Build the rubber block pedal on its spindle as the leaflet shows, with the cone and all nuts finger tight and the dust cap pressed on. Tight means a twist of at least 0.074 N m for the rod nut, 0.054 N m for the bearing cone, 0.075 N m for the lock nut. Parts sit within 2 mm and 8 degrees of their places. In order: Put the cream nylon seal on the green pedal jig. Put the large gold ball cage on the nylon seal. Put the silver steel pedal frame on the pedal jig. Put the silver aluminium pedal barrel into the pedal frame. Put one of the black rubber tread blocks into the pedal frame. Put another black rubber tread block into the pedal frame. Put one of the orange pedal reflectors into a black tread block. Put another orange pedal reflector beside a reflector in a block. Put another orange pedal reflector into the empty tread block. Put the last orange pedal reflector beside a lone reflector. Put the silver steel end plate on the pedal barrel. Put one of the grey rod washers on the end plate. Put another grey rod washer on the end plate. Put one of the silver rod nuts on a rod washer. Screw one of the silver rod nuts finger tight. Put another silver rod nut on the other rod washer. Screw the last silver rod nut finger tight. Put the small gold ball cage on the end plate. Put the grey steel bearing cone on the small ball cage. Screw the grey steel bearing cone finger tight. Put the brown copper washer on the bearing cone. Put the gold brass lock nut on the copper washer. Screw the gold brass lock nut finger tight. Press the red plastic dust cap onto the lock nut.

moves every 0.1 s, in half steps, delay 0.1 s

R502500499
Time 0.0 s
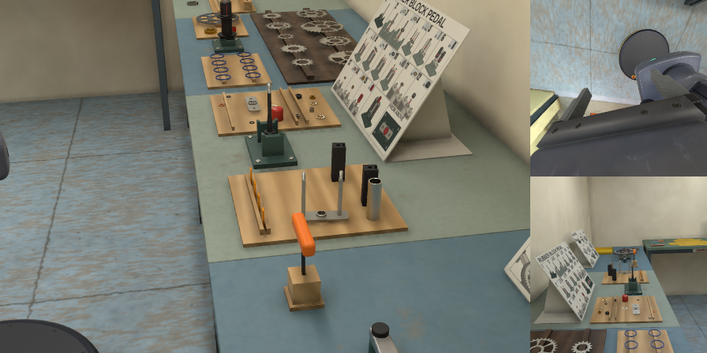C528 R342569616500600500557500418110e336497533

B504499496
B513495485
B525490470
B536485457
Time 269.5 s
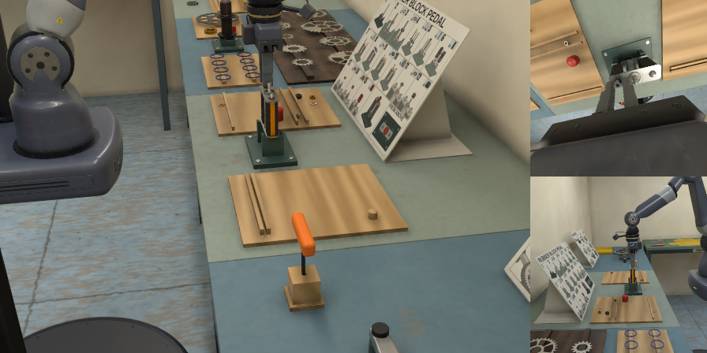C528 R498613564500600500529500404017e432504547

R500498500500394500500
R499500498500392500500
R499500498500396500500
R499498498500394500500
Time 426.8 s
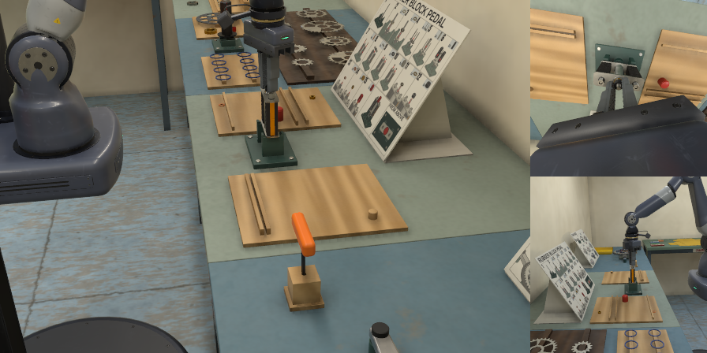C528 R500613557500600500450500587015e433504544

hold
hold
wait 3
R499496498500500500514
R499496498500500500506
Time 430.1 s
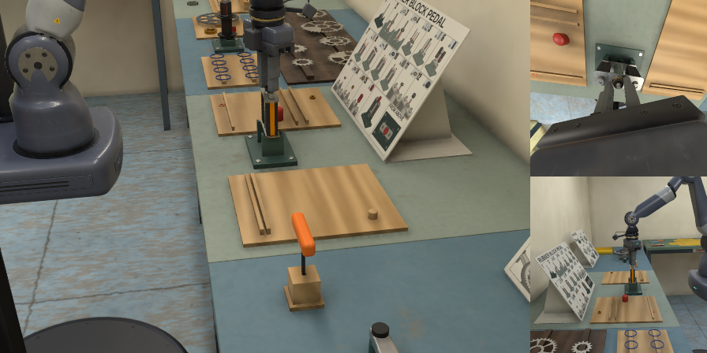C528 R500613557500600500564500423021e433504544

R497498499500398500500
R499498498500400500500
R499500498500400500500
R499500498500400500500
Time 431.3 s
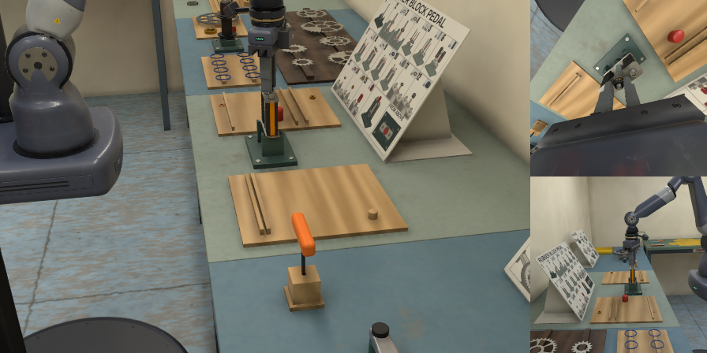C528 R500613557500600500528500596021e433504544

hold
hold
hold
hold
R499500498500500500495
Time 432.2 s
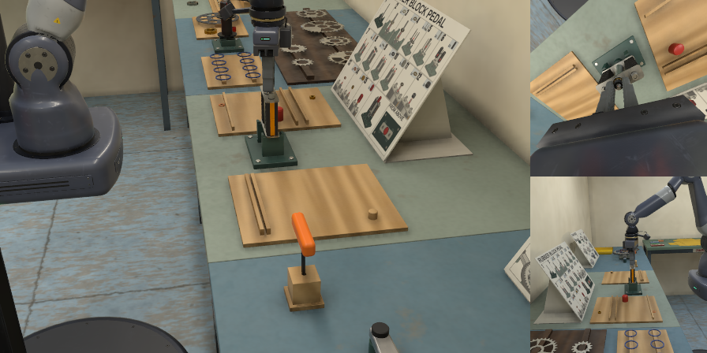C528 R500613557500600500508500600016e433504544

hold
R499500498500500500505
hold
R499500498500516500500
R499498498500544500500
R499498498500546500500
R499498498500524500500
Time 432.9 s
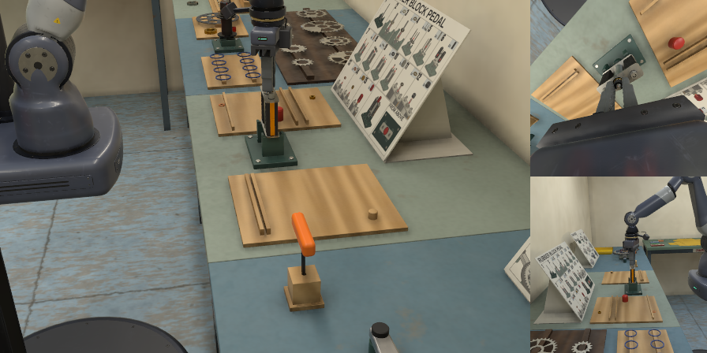C528 R500613557500600500518500598015e433504544

hold
hold
R499498498502522499500
R499498498500548500500
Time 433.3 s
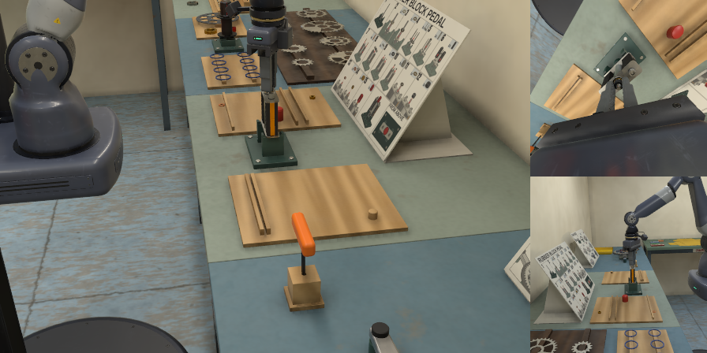C528 R500613557500600500534500594015e433504544

R499500498500574500500
R499500498500594500500
R499500498500602500500
R498500497500604500500
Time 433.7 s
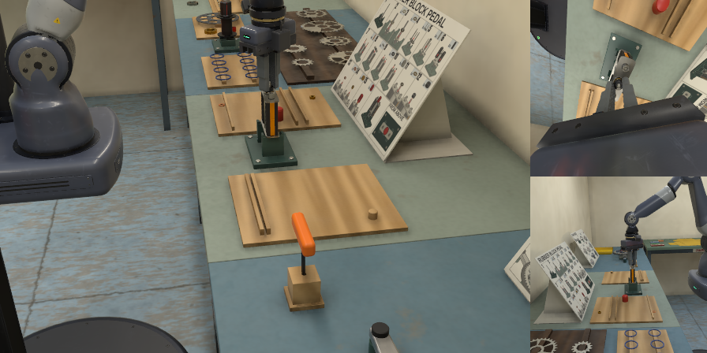C528 R500613557500600500577500564015e433504544

R498500497500604500500
R498498497498604501500
R498498497498606501500
R496500498500606500500
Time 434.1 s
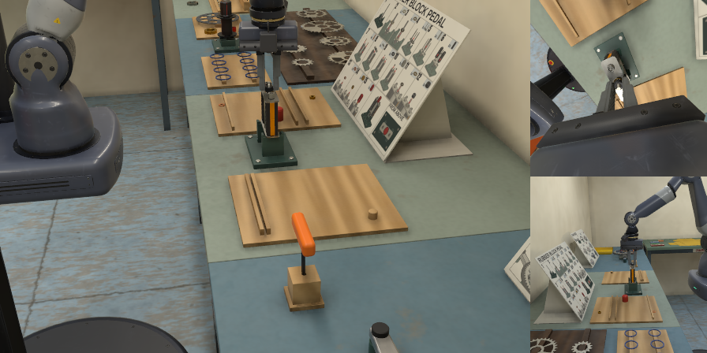C528 R500613557500600500600500500015e433504544

R496498498500604500500
R498498497500604500500
R496498498500604500500
R496498498501600502500
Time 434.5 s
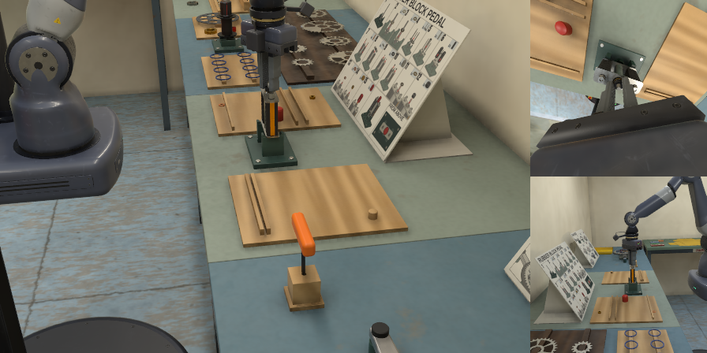C528 R500613557500600500562500422015e433504544

R496498498501582502500
R499498498500560500500
R499498498500532500500
R499498498500510500505
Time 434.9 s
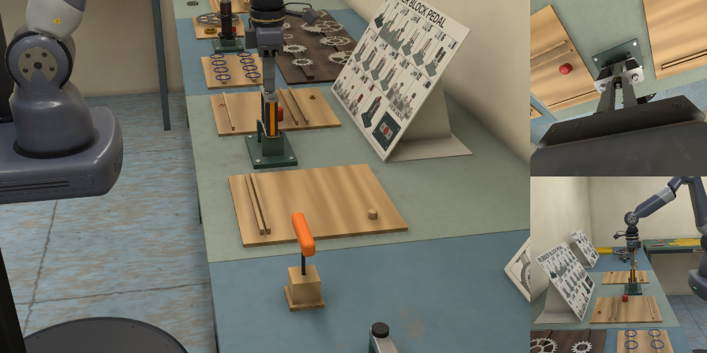C528 R500613557500600500505500400015e433504544

hold
hold
hold
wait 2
R499498498500538500500
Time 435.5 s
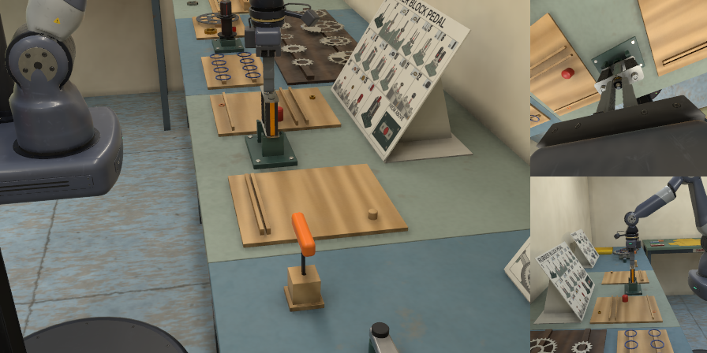C528 R500613557500600500500500400015e433504544

R499498498500570500500
R499498498500552500500
hold
hold
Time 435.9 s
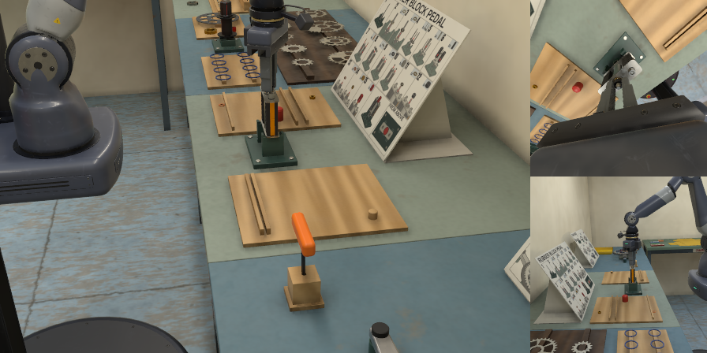C528 R500613557500600500466500406015e433504544

hold
R499498498500522500500
R499498498500546500500
R499498498500572500500
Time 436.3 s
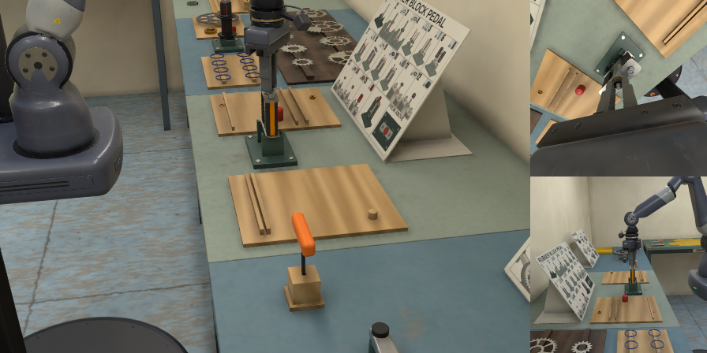C528 R500613557500600500455500411015e433504544

R499498498500592500500
R501498497500598500500
R501498497500598500500
R501498497499582498500
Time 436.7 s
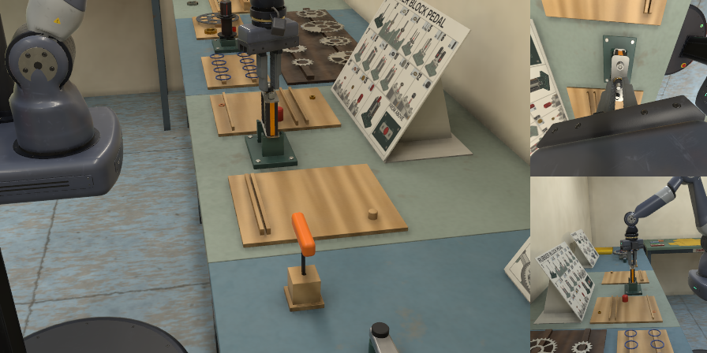C528 R500613557500600500413500451015e433504544

R501498497499558498500
R499498498500530500500
hold
hold
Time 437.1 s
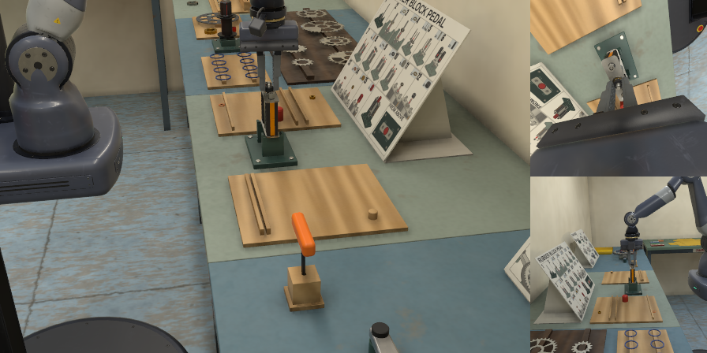C528 R500613557500600500400500494015e433504544

R501498497500522500500
R501498497500548500500
R501498497499572498500
R501498497499594498500
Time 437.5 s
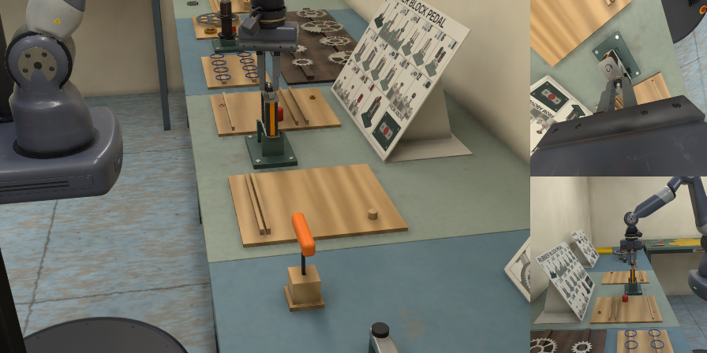C528 R500613557500600500402500519015e433504544

R499498498500602500500
R499498498500600500500
R499498498500582500500
R497498499500560500500
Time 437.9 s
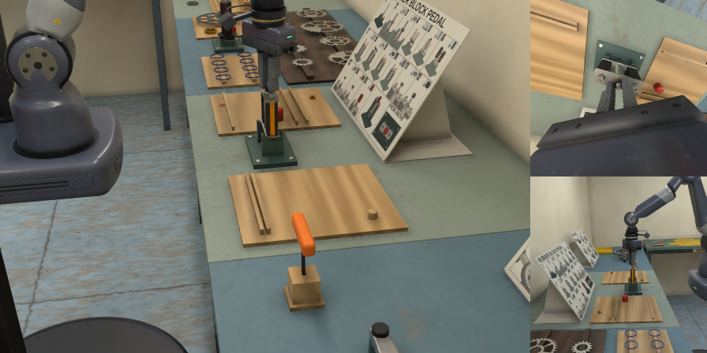C528 R500613557500600500440500580015e433504544

R497498499500532500500
hold
hold
hold
R499498498500500500514
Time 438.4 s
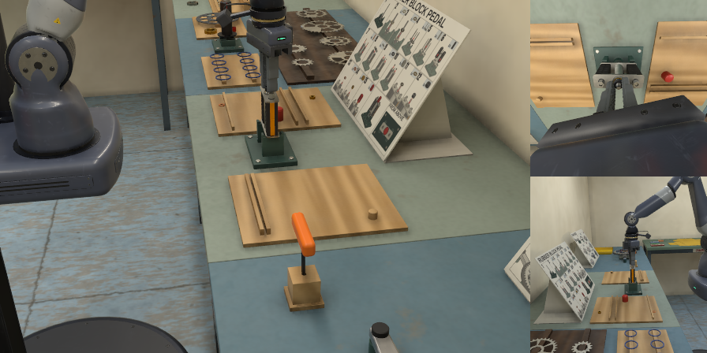C528 R500613557500600500458500591015e433504544

R499498498500500500506
hold
hold
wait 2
R499500498500496500500
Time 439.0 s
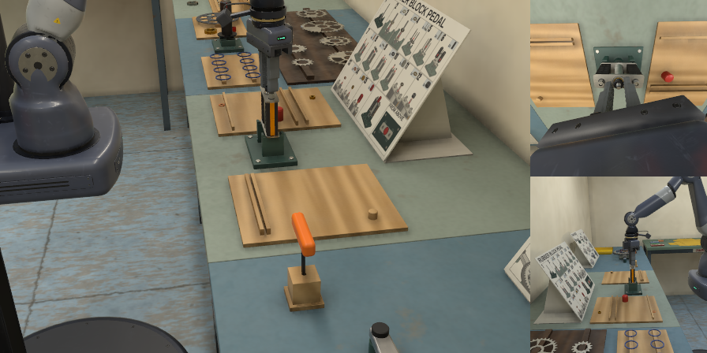C528 R500613557500600500458500591021e433504544

R499500498500478500500
R499498498500456500500
R497498499500428500500
R497498499500406500500
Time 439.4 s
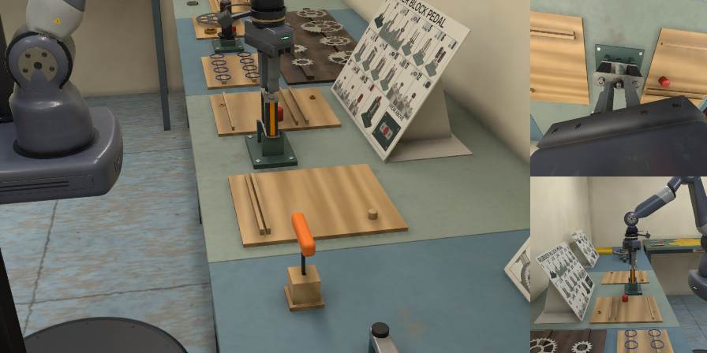C528 R500613557500600500443500582021e433504544

R497500499500398500500
R499500498500398500500
R499498498500398500500
R499498498500396500500
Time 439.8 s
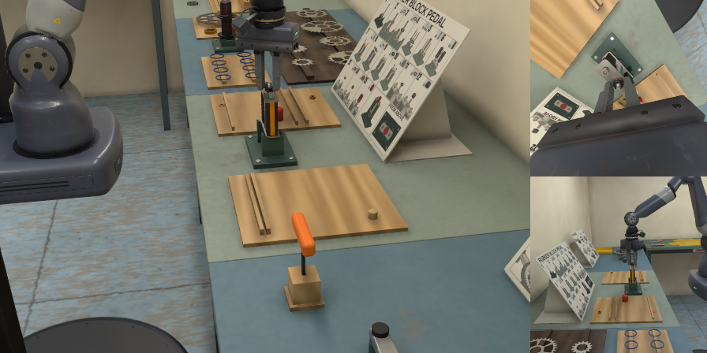C528 R500613557500600500402500522021e433504544

R499498498500396500500
R499500498500398500500
R499500498500398500500
R499500498501398502500
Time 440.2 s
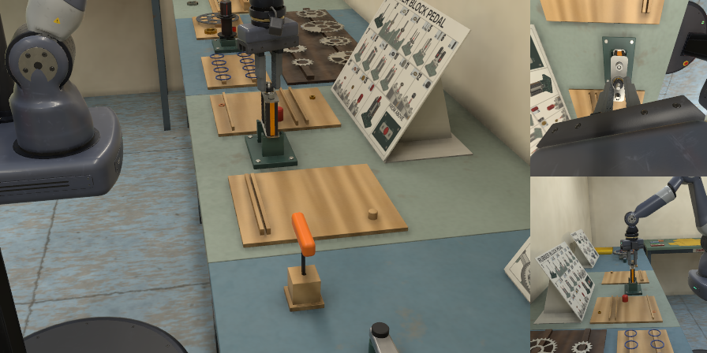C528 R500613557500600500416500446021e433504544

R499498498501398502500
R499500498500398500500
R497500499500398500500
R497500499500398500500
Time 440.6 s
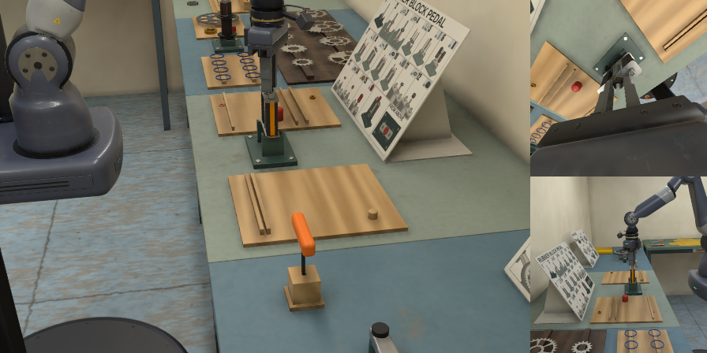C528 R500613557500600500469500405021e433504544

R499498498500398500500
R499498498500398500500
R500498500500396500500
R500498500500396500500
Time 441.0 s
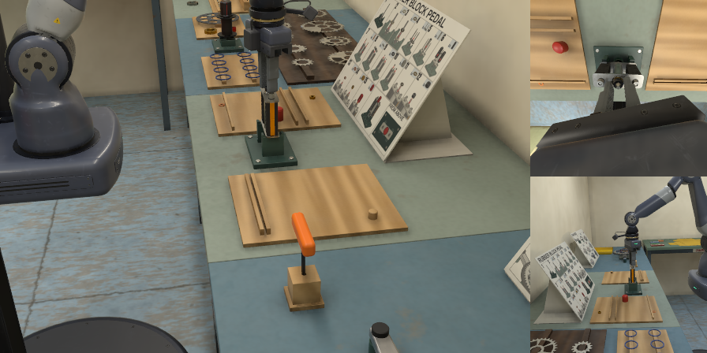C528 R500613557500600500554500416021e433504544

R499500498500396500500
R499500498500398500500
R499500498500398500500
R499498498500396500500
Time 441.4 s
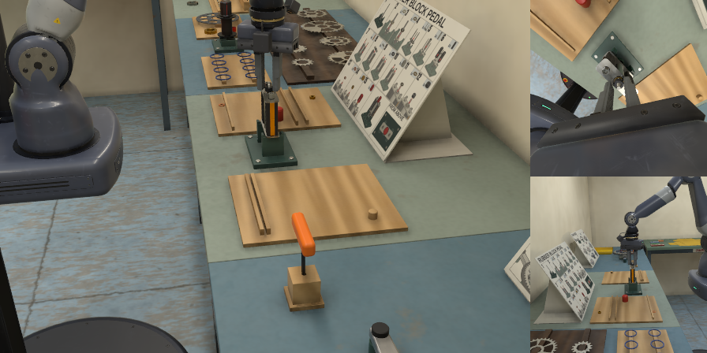C528 R500613557500600500598500478021e433504544

R499498498500396500500
R499500498500398500500
R499500498500398500500
R499500498500400500500
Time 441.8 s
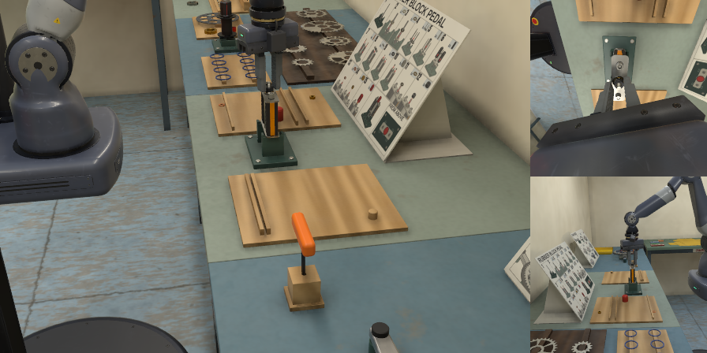C528 R500613557500600500584500554021e433504544

R499498498500418500500
R499500498500442500500
R500500500500468500500
hold
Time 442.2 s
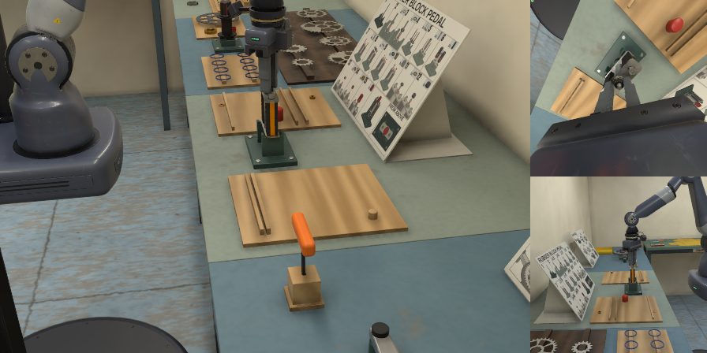C528 R500613557500600499538500593021e433504544

R499498498
hold
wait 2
R499500498502500499495
hold
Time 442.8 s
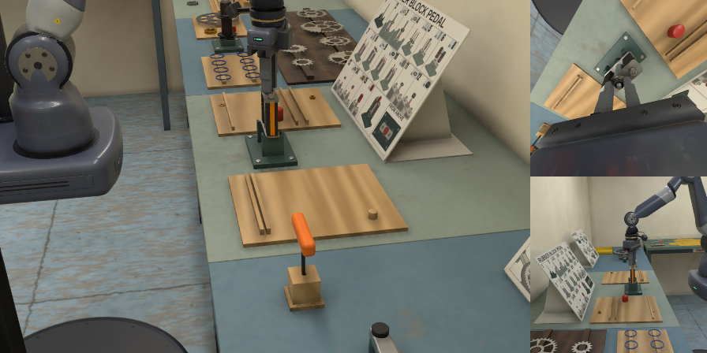C528 R500613557500600499534501594021e433504544

R499498498500500500495
hold
R498498497500500500495
hold
hold
